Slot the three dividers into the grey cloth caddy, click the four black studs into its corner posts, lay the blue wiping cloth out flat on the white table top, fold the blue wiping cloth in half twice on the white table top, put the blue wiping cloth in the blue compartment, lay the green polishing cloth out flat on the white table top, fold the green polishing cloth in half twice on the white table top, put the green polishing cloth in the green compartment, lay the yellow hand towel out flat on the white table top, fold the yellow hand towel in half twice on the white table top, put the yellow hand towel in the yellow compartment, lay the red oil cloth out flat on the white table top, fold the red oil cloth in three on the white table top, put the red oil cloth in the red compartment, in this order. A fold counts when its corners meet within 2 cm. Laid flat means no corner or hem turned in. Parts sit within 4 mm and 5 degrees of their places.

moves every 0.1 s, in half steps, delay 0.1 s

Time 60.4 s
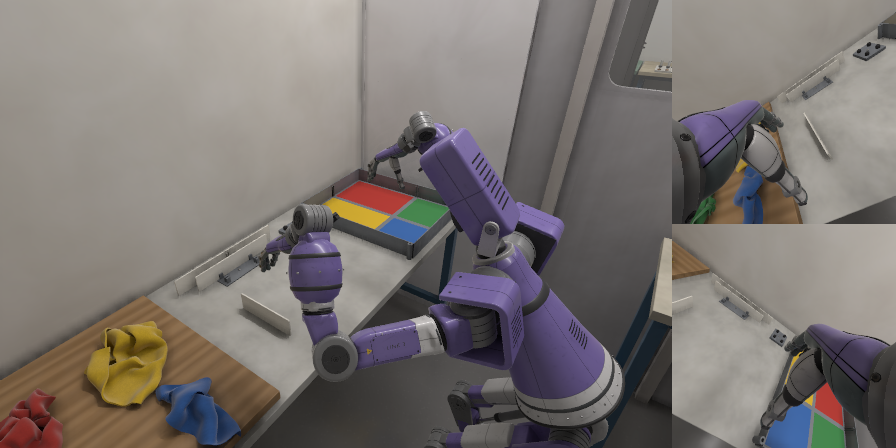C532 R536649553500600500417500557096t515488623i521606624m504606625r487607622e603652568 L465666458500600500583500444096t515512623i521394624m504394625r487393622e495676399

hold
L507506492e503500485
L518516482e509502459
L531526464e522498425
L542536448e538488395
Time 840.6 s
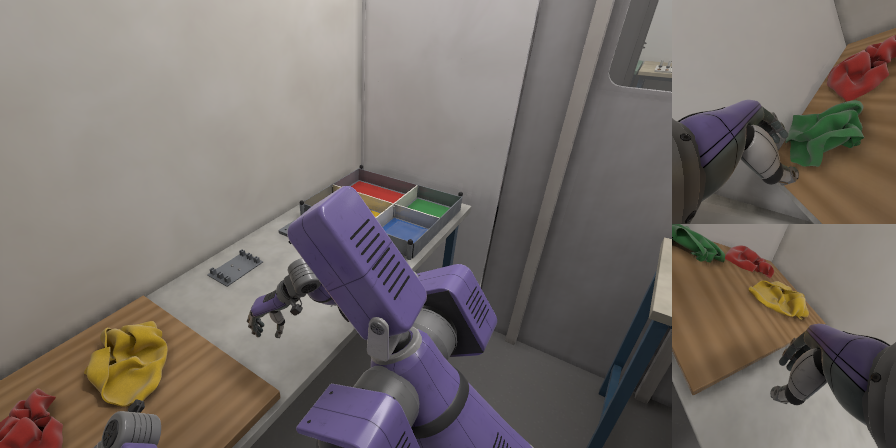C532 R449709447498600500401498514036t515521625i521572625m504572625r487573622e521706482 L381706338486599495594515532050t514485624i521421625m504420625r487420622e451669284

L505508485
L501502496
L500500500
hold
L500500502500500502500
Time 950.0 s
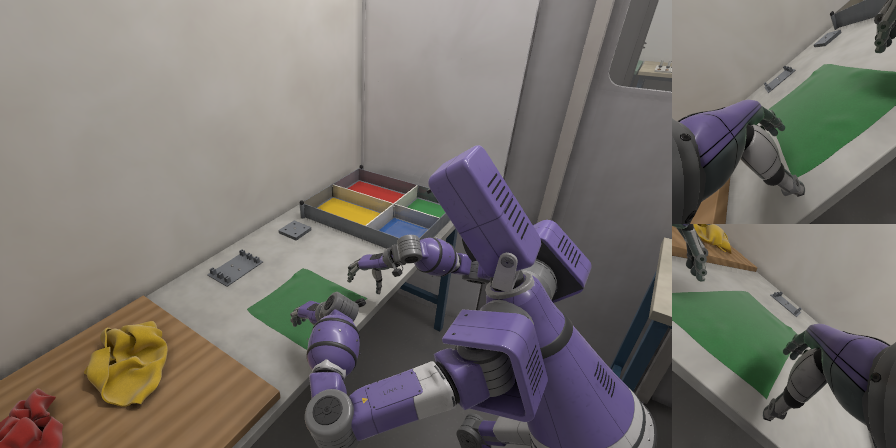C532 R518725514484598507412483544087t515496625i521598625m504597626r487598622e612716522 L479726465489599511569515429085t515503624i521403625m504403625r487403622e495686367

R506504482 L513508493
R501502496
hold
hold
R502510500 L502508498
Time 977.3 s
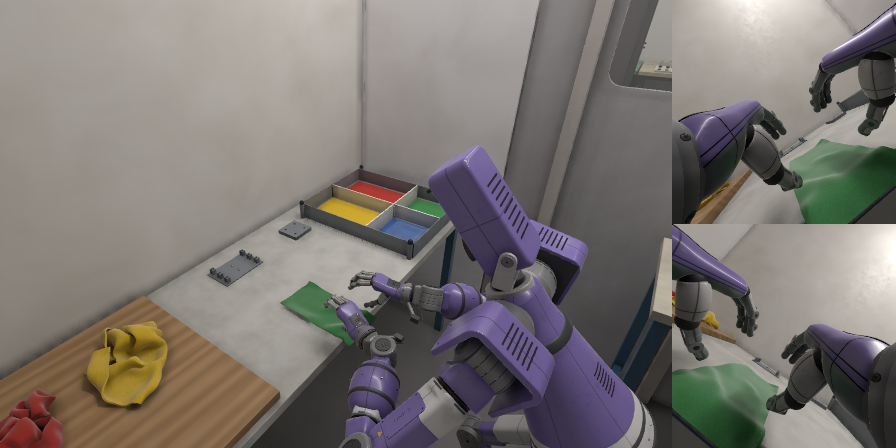C532 R514723498425560528444420520066t515507624i521587626m504587625r487588621e633735500 L498723477454561565536580451067t515495625i521413625m504412626r487412622e510712361

R542530468510500525500e566528391 L543534472520500516500t500495500i500503500m500502500
R528520479508500517500e537518401 L529524481515500511500t500501500i500498500m500499500
R519520485505500513500 L520522487510500508500
R520526487504502509500e523504427 L520520487510500508500
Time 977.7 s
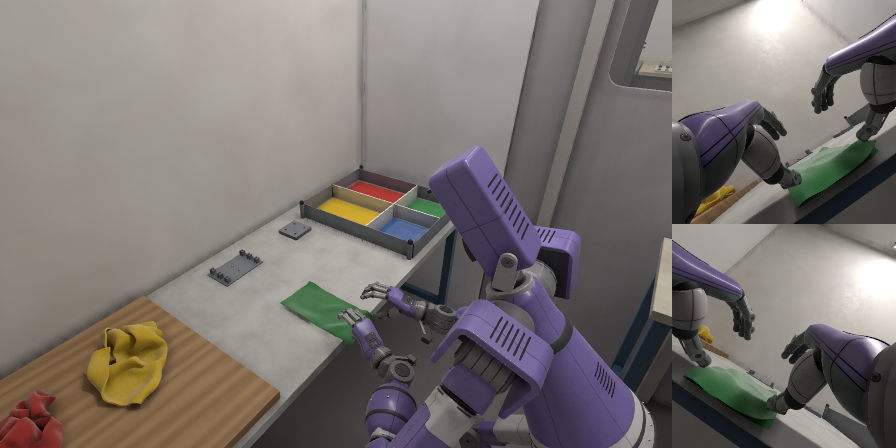C532 R522728492416545530458411515066t515507624i521587626m504587625r487588621e646741477 L506729471448546572527589463063t515492625i521414625m504414625r487412622e519719355

R522532487504500509500e525492501 L522526487510500508500
R516538488505500511500 L516540490510500506500
R507550492502500510500 L509552494508500507500e514514507
R494552501501498506500 L496556501
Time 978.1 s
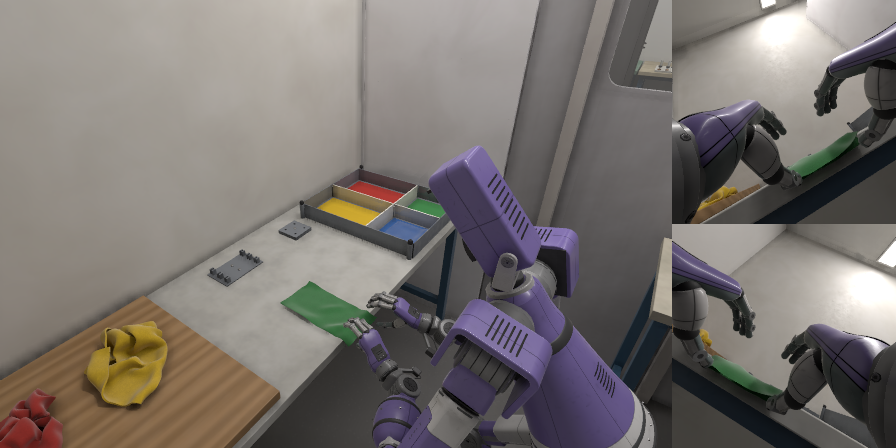C532 R526736489413538532464407513066t515507624i521587626m504587625r487588621e651741474 L510735469446538575522593470065t515493625i521413625m504413625r487412622e524723354

R482548512 L484552510
R471530519500500500500 L474532522
R466512520 L473512525
R471502517 L478502521
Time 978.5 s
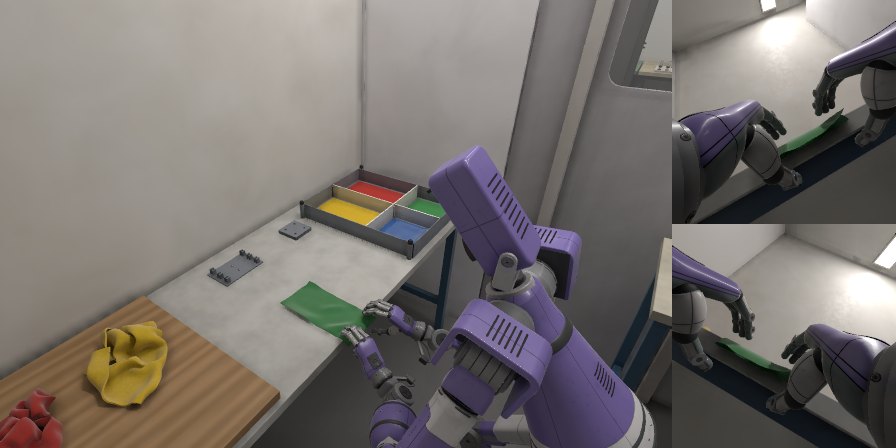C532 R521744492412536532466407512066t515507624i521587626m504587625r487588621e646740482 L506744472445536576521593471065t515493625i521413625m504413625r487412622e525725358

R480500511 L485500514
L491500506
R498500500
hold
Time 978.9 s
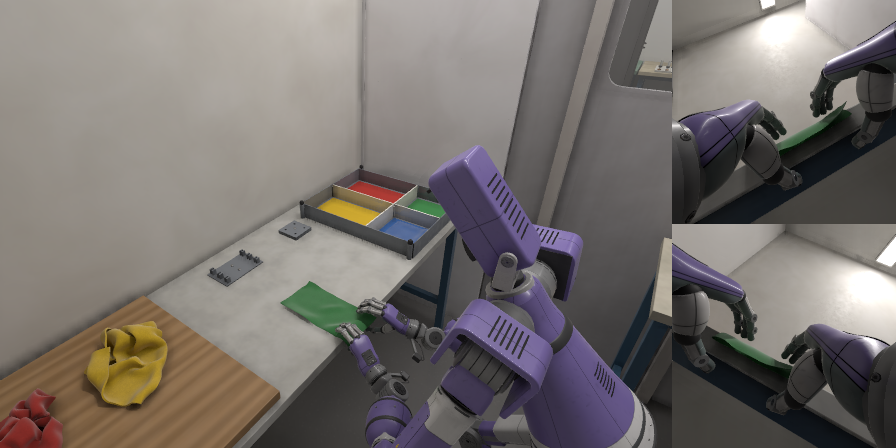C532 R518744494412536532466407512066t515507624i521587626m504587625r487588621e642741483 L503744474445536575521593471065t515493625i521413625m504413625r487412622e524726360

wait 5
R504496499t500504500i500497500m500496500r500496500 L502496500t500498500i500504500m500504500r500504500
R506492499i500498500m501499500r500494500 L502494500i500502500m500501500r500506500
R506490499t501509500i500496500m501498500 L503492497t500493500i500504500m500502500r500506500
R505490497t500503500i500496500m500496500 L503490495t500497500i500504500m500504500r500503500
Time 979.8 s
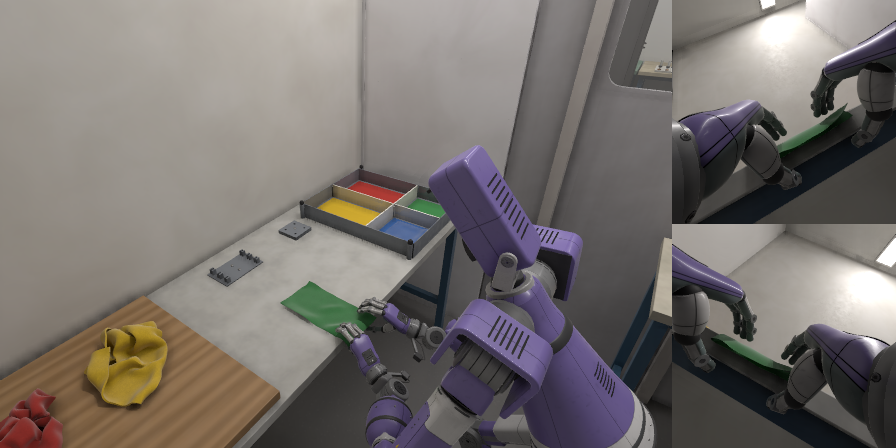C532 R518743494412536532466407512061t515509624i521585625m504585625r487585621e643741483 L504743474445536575521593470062t515492625i521415625m504415625r487415622e524726360

R507488496t500507500i500491500m500490500r500493500 L503490493t500493500i500509500m500510500r500506500
R507486496t500510500i500488500m500488500r500488500 L505488495t500490500i500512500m500512500r500511500
R506488499t500511500i500488500m500488500r500488500 L505488495t500490500i500512500m500512500r500512500
R503488497t500503500i500494500m500495500r500495500 L505488495t500497500i500505500m500505500r500506500
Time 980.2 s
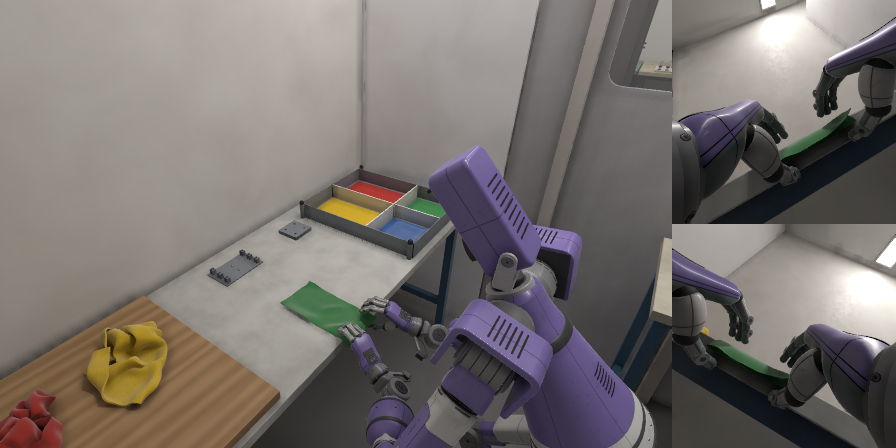C532 R520741493412537532466407512044t515517625i521577626m504576626r487576622e645741482 L505741473445537575521593470045t515484625i521424626m504424625r487423622e524725359

R503490497t500503500i500494500m500494500r500495500 L503488495t500496500i500505500m500505500r500506500
R503492497t500503500i500494500m500494500r500495500 L502488498t500496500i500505500m500505500r500506500
Ri500494500 Lt500495500i500505500
Rt500505500i500494500m500494500r500495500 L500498500t500494500i500506500m500505500r500506500
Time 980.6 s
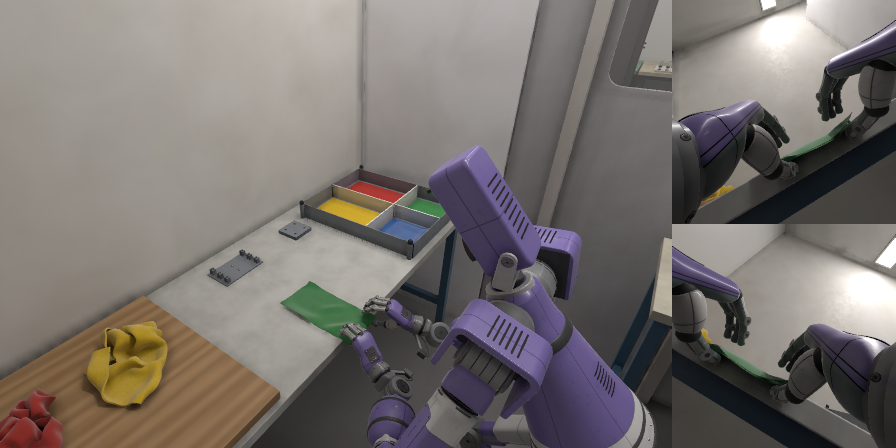C532 R521738492412536532466407512029t515523625i521567626m504568626r487568622e646741480 L505739472445536575521593470030t515478625i521432626m504432625r487433622e523724357

Rt500505500i500494500m500494500r500495500 Lt500494500i500506500m500505500r500506500
Rt500505500i500494500m500494500r500495500 Lt500494500i500506500m500505500r500506500
Rt500505500i500494500m500494500r500495500 Lt499494500i500506500m500505500r500506500
Rt500505500i500494500m500494500r500495500 Lt499494500i500506500m500505500r500506500
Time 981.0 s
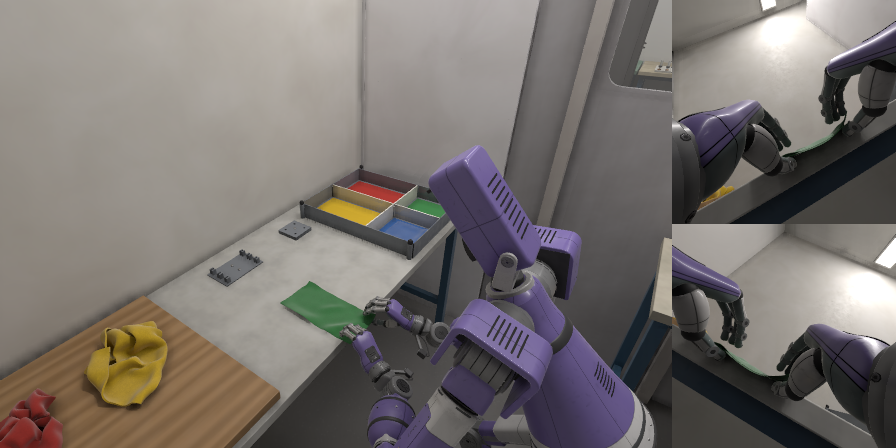C532 R521738492412536532466407512016t515529625i521560626m504560626r487561622e646741480 L506738472445536575521593470017t516471625i521440626m504438625r487440622e523724357

R500498500t500505500i500494500m500494500r500495500 L500498500t500494500i500506500m500505500r500506500
R500496500t499505500i500493500m500494500r500495500 Lt500493500i500506500m500505500r500506499
Rt499506500i500493499m500494500r500495500 Lt500493499i500506499m500505500r500506499
Rt500506499i500494498m500494499r500495500 Lt500493499i500507498m500505500r500506500
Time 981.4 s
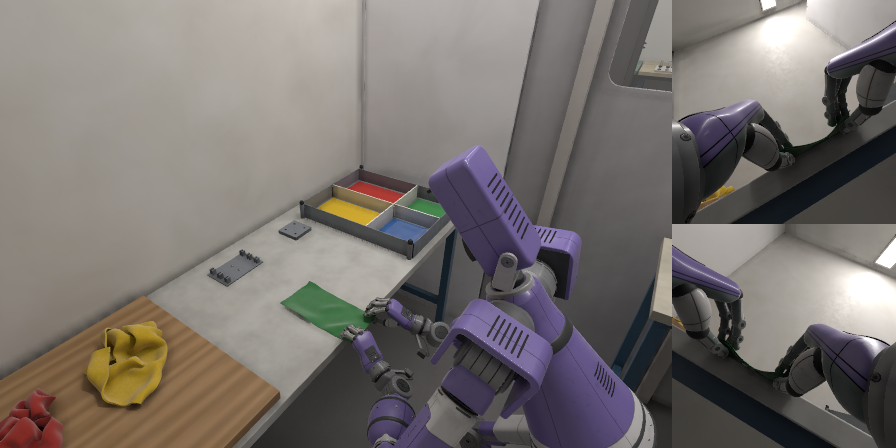C532 R521738492412536532466407512003t515535625i521553626m504553626r487555622e646741480 L506738472445536575521593470003t515464625i521446626m504444625r487448622e523724357

Rt500507499m500495499r500494500 Lt500492499m500505499
Rt500505499i500497499m500498499r500495500 Lt500497499m500506499
Rt501510497i499494498m500497498 Li500502499m500507499
Rt501516494i498490496m500495497 Lt500493498i500503499m500502499
